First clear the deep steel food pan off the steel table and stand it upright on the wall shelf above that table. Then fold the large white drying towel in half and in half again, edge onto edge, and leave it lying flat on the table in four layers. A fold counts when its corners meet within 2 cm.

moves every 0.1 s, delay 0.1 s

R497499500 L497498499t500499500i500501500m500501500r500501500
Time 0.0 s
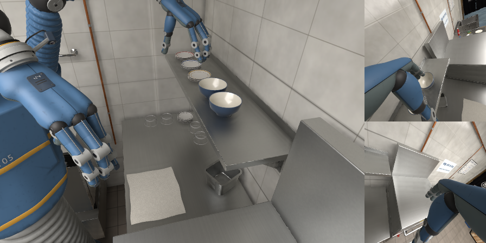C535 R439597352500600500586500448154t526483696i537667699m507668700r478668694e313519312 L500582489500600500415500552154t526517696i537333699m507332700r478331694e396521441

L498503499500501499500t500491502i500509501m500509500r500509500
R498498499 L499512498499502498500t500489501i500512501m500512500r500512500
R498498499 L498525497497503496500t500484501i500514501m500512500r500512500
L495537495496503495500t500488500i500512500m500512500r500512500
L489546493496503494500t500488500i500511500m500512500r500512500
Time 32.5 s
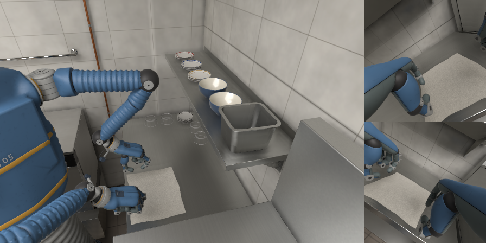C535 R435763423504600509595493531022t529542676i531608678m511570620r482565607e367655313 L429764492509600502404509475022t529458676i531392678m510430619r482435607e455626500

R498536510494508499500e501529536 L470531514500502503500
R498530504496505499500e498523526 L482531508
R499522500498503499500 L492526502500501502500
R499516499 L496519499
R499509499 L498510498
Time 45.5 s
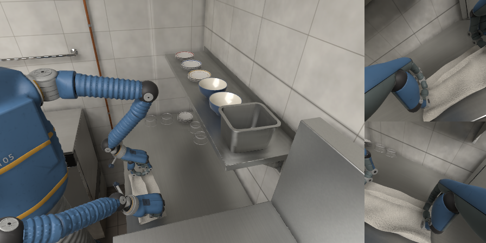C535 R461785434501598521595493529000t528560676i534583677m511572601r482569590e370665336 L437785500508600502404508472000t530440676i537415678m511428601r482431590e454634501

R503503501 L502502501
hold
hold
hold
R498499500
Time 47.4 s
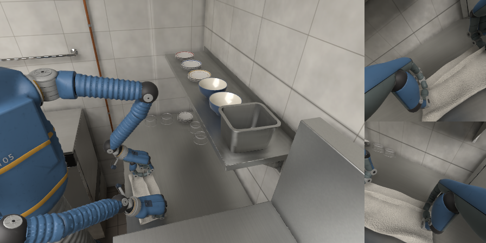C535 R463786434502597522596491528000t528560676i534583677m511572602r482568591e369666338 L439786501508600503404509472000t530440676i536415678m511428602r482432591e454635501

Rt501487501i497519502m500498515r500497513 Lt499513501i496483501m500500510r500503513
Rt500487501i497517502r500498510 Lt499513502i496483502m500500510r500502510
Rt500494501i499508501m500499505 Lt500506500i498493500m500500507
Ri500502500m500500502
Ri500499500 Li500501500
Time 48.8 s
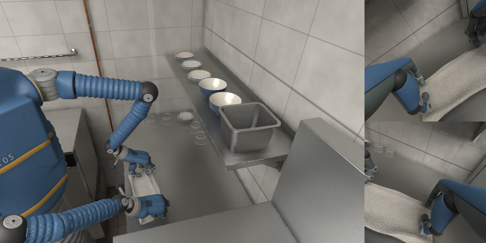C535 R464786435502597522596491528014t530547676i531603679m511570619r481565607e369666338 L439786501508600502404509472014t529453676i531397679m511430620r482435607e454634501

R506495502 L507495503
R508493503 L510493503
R510491504 L511491503
R511487505 L512488504
R512483504e507489518 L513484505
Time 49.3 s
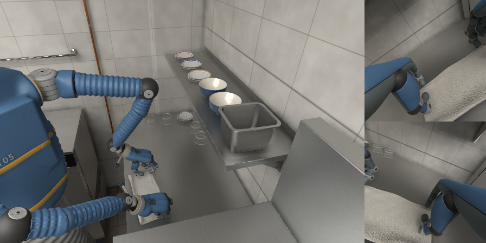C535 R469784436502597522596492528014t530547676i531603679m511570619r481565607e372662343 L444784503508600502404508472014t529453676i531397679m511430620r482435607e454628503

R509479504 L511480504
R506477502 L507477503
R502475501 L504475501
R500475501 L502475501
R499478500 L502478501
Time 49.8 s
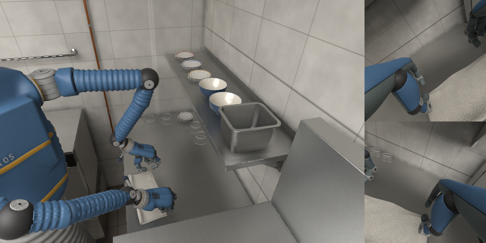C535 R473774438503597522596491528014t530547676i531603679m511570619r481565607e375655343 L448774504508600502404508472014t529453676i531397679m511430620r482435607e455616505

R499481500 L501481500e498483505
R498487500 L500487500e499487504
hold
hold
R497498499 L499498500
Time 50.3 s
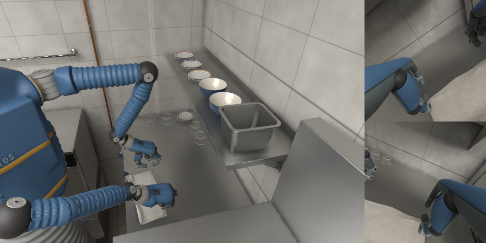C535 R474769438502597522596491528014t530547676i531603679m511570619r481565607e376652342 L449769505508600502404508472014t529453676i531397679m511430620r482435607e454611506

hold
hold
hold
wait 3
R494505500
R493512501
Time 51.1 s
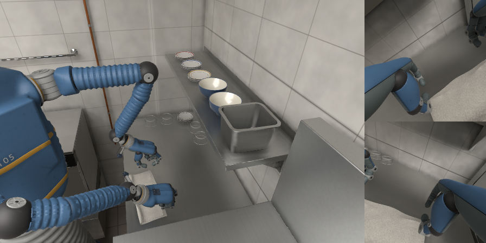C535 R474769438502597522596491528014t530547676i531603679m511570619r481565607e376652342 L449769505508600502404509472014t529453676i531397679m511430620r482435607e454611506

R491522502
R492527502
R491528502e491525520
R492525502e490524520
R492521501e491520518
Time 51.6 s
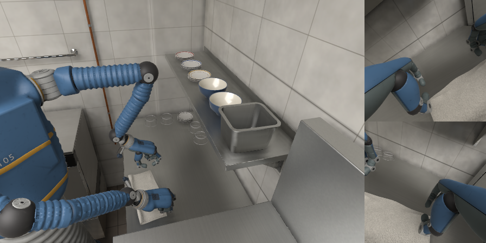C535 R471782439501597522595492529014t530547676i531603679m511570619r481565607e373660347 L449769505508600502404509472014t529453676i531397679m511430620r482435607e454611506

R493517501e493516518
R494513500e495512516
R495508500e496509514
Re499505512
R496500500
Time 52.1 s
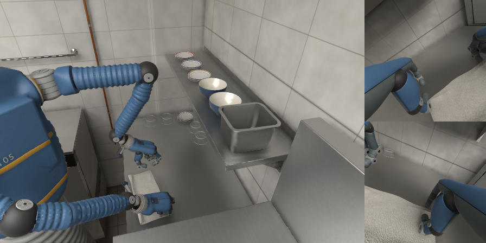C535 R470788440502597522596492528014t530547676i531603679m511570619r481565607e371666350 L449769505508600502404509472014t529453676i531397679m511430620r482435607e454611506

hold
hold
R497498499
R498499499e499504510
R500499499e498505512
R501498499e498505513
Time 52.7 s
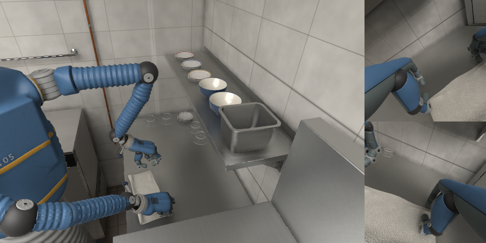C535 R470788440502597522596491528014t530547676i531603679m511570619r481565607e370667351 L449769505508600502404509472014t529453676i531397679m511430620r482435607e454611506

R503497500e496507514
R504497499e494510515
R503498499e493513514
R503498498e493512513
Re495510511
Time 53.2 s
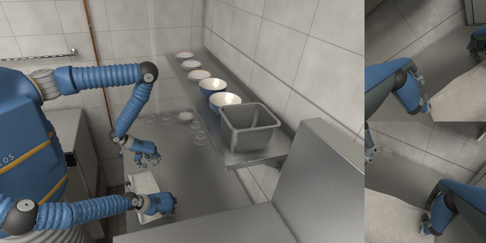C535 R474788440501598522596492529014t530547676i531603679m511570619r481565607e368670354 L449769505508600502404509472014t529453676i531397679m511430620r482435607e454611506

hold
hold
hold
hold
hold
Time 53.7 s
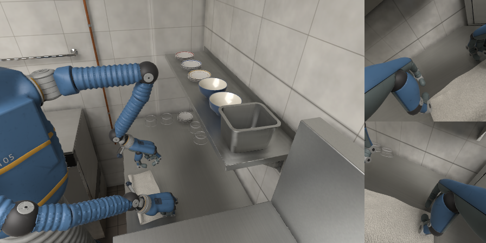C535 R474789440502597522596492528014t530547676i531603679m511570619r481565607e367672354 L449769505508600502404509472014t529453676i531397679m511430620r482435607e454611506

hold
R495498499
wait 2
R496498500
hold
Rt500501500
R495498499
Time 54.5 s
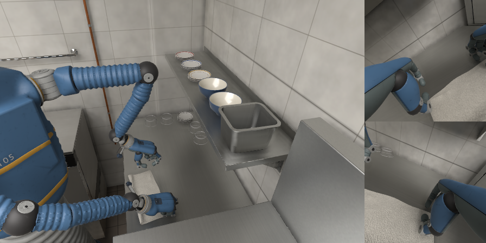C535 R475789440502597522596492528013t530548676i531603679m511570619r481565607e367672355 L449769505508600502404509472014t529453676i531397679m511430620r482435607e454611506

hold
Rt499500500
R496497499501500500500
R497497499501500499500
R499497499502500498500t499500500
R500498499502500497500
R501497498503501497500
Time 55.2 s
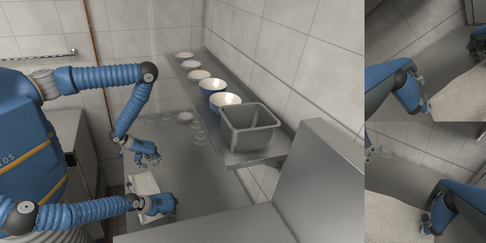C535 R475789440503597524595490528013t529548676i531603679m511570619r481565607e367672355 L449769505508600502404509472014t529453676i531397679m511430620r482435607e454611506

R501497498503501497500t500499500
R500498498
R499497499502500498500
R498497499501500498500
R496498499501501498500
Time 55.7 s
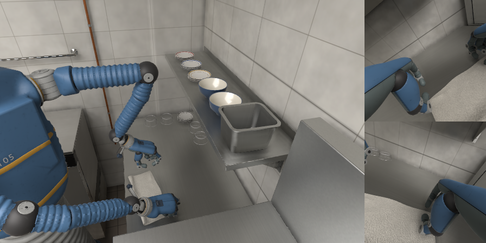C535 R478789439506596527595486527013t529547676i531603679m511570619r481565607e366673355 L449769505508600502404509472014t529453676i531397679m511430620r482435607e454611506

hold
hold
Rt500499501
hold
R495494500 L498499500500501500500t500506501i499494500
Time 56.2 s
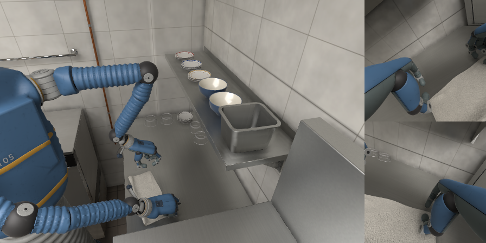C535 R478789439507596528595485526013t529548675i531603679m511570619r481565607e366675355 L449769505508600502404509472014t529453676i531397679m511430620r482435607e454611506

R495487500e501498497 L498499499500504500500
R492478497t500499501e501496483 L497499499500509500500t500505500
R486471492500499500500e501494468 L496499499500513500500
R478470483t500501500e499493455 L495499500500516500500
R468473476499498501500e496494447 L495500499499517500500
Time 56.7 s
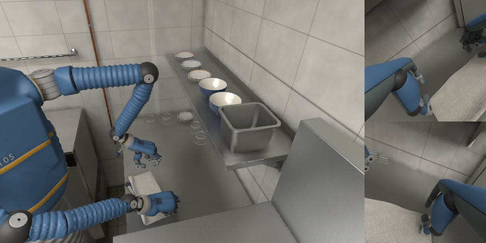C535 R476779436509596527595484526014t529547677i531603679m511570619r481565607e365674341 L448769504508600501401508487022t529458676i531391679m511430620r482435607e455612505

R461477472499498502500e493493445 L495500500499519500500
R458480470499497503500e492490448 L494500500499519500500
R458482470499497504500e492486452 L495500500499520500500
R458483471498497504500e493483456 L496500500499519501500
R459482471498497504500e493481459 L495501499500519501500
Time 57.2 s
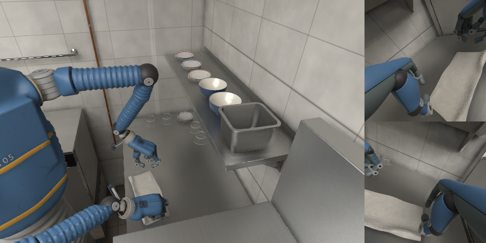C535 R460769421509597524595484527013t529548676i531603679m511570619r481565607e357674314 L446770504507600497402508519022t529458676i531391679m511430620r482435607e455613504

R459481471498497504500e493478461 L495500499500519500500
R460480470497497505500e493476463 L493500498500520500500
R460480471496498505500 L492500498499520500500
R460479471495498505500 L489501497499519500500
R460478472495498504500e495471469 L487502497499519500500
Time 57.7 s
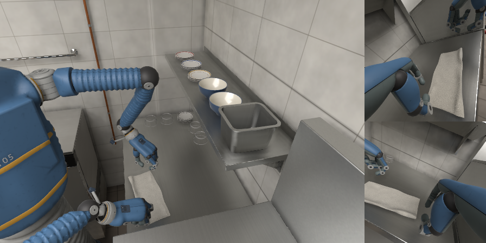C535 R443759407507598519595488529013t529548676i531603679m511570619r481565607e349668294 L444771502506600495414508550022t529458676i531391679m511430620r482435607e456616500

R460477473494497505500e495471471 L483503496499519500500
R461476474493497505500 L481504495499519499500
R462475474492498505500 L480505496499519499500
R461476474492498505500e499467479 L481507496499519498500
R462478473492498505500e497470481 L483508498499519499500
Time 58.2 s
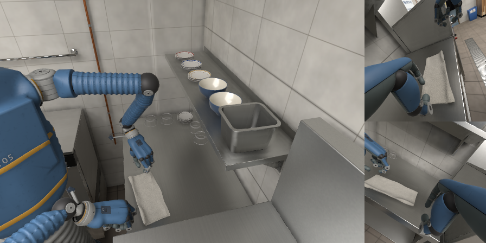C535 R426748394504599510595493531013t529548676i531603679m511570619r481565607e344657280 L436774500505600492434510575022t529458676i531391679m511430620r482435607e456623496

R463481473492499504500e495473481 L486508498500519499500
R466483475494499504500e494476484 L490508499500517499500
R470486478495499504500e493480485 L493508499500514499500
R475489482 L496508500500510499500
R481492486497500503500 L498509500500506500500
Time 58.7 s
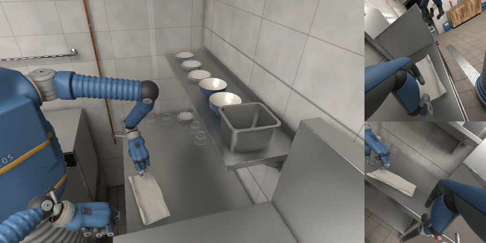C535 R412740382502600502595498532013t529548676i531603679m511570619r481565607e337649270 L432778500505599490456511589022t529458676i531391679m511430620r482435607e456631492

R487494492 L499507499500503500500
hold
R496499499 L499500500
hold
hold
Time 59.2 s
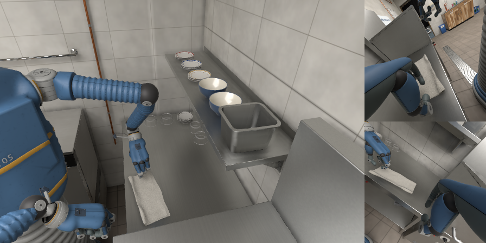C535 R409739380500600500595500532013t529548676i531603679m511570619r481565607e336646269 L432781500505599490459511590022t529458676i531391679m511430620r482435607e456633492

hold
hold
hold
R499499500
hold
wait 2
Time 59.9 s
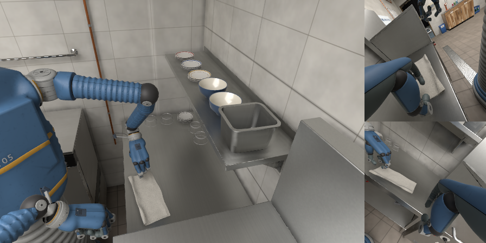C535 R409739380500600500595500532013t529548676i531603679m511570619r481565607e337646269 L432781500505599490458511590022t529458676i531391679m511430620r482435607e456633492

L499503499
L499508499500501500500
L500513499
R499499499 L501514500
L501512500500501499500
L500509499
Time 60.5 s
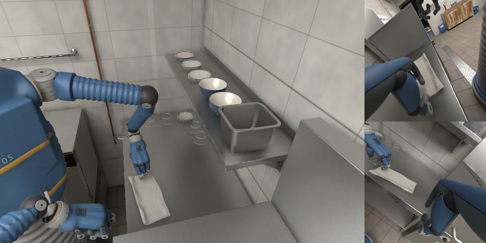C535 R409739380500600500595500532013t529548676i531603679m511570619r481565607e337646269 L432786500504599489459511591022t529458676i531391679m511430620r482435607e455637493

R498499500
hold
hold
hold
hold
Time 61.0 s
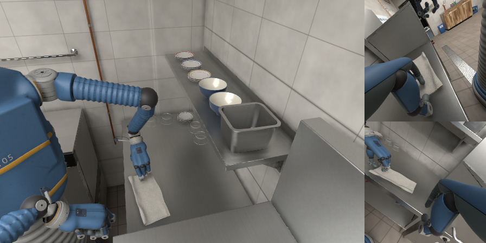C535 R409739380500600500595500532013t529548676i531603679m511570619r481565607e337646269 L433788499505599489460512591022t529458676i531391679m511430620r482435607e454639493

L499499500
L499500500
L499501499
L499501499
L499501499
L499501500
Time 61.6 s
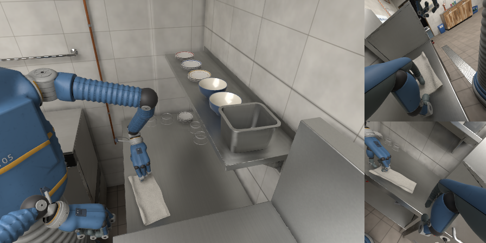C535 R409739380500600500595500532013t529548676i531603679m511570619r481565607e337646269 L433789499505599489460512591022t529458676i531391679m511430620r482435607e454639493

L499501500
L499501500
Lt500501501
L499501499
L499501499500500500500
hold
Lt500501502
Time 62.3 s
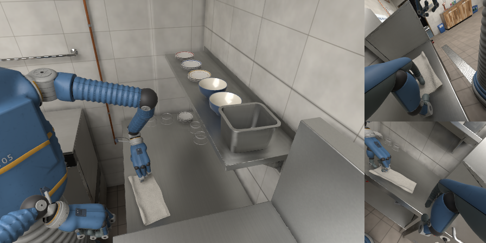C535 R409739380500600500595500532013t529548676i531603679m511570619r481565607e337646269 L433789499504599490460511591022t529458675i531391679m511430620r482435607e454639492

hold
Lt500495501i501505500
L499501500
Li501505500
L499500499498500499500t500497501i500505500
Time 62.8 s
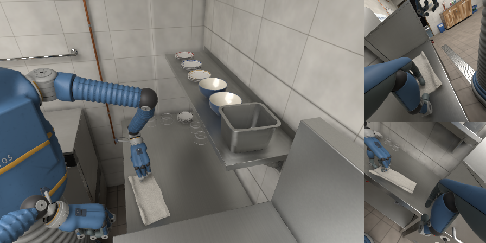C535 R409739380500600500595500532013t529548676i531603679m511570619r481565607e337646269 L433789500504599490460511591016t529454676i531396679m511430620r482435607e454639492

L499500499i500505500
Lt500498500i500505500
Lt500497500i501505500
L499501499499500499500t500497500i501505500
Lt500497501i501505500
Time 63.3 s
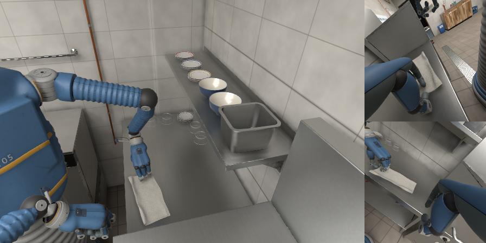C535 R409739380500600500595500532013t529548676i531603679m511570619r481565607e337646269 L433789499505599489460512591008t529451675i532403679m511430620r482435607e454640493

L498500500498500499500t500497501i500505500
Lt500496501i500505500
Lt500496500i500506499
L499501499t501496500i501506499
Lt501496500i501506500
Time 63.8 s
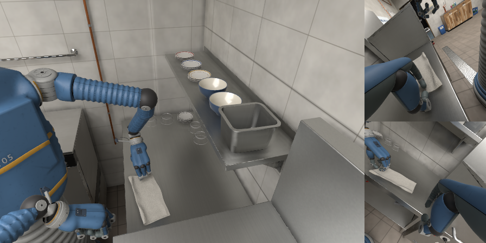C535 R409739380500600500595500532013t529548676i531603679m511570619r481565607e337646269 L433789499506599487460514591001t529447676i533411679m511430620r482435607e454641494

Lt500496500
Lt500497499i500503498m500500499
Lt501489496i501510495m500500496r500500496
Lt502483493i503515491m500501495r500500495
Lt503484493i503515492m500501495r500500495
Lt502487495i502511495m500500495r500500495
